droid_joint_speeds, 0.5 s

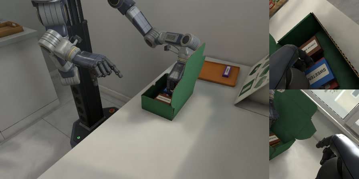R joints 37 5 3 135 50 -94 -34, 396 -247 194, 40 15 -91, 85 31 42, 72, tips 15 -12 123, 15 106 123, 6 44 74, -10 40 66, -22 39 60. L joints 12 47 -40 61 62 -84 -66, 538 32 33, -1 0 -100, -2 100 0, 29, tips 15 -17 124, 15 -76 125, 6 -45 63, -10 -42 56, -22 -42 51. Torso joints 531. Base. Camera 853 -662 565, -51 64 -57, 80 60 -4

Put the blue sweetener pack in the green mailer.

[0.00, 0.00, 0.00, 0.00, 0.00, 0.00, 0.00, 0.25, 0.000, 0.000, 0.000, 0.000, 0.000, 0.000, 0.000, 0.000, 0.000, 0.000, 0.000, 0.000, 0.000, 0.000, 0.000, 0.00, 0.00, 0.00, 0.00, 0.00, 0.00, 0.00, 0.62, -0.002, 0.041, 0.005, -0.003, -0.040, 0.005, 0.000, 0.000, 0.000, 0.000, 0.000, 0.000, 0.000, 0.000, 0.000, 0.000, 0.000, 0.000, 0.000]
